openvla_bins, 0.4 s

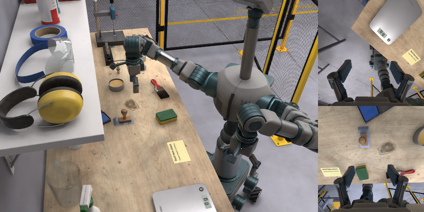R -117 -94 1425, -2 77 63, -23 -62 75, 84. L 266 201 1025, -2 77 64, -79 -40 46, 96. Camera 1025, 2 -77 -64

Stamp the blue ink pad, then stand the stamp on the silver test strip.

136 120 132 128 128 128 222 128 128 128 128 128 128 255
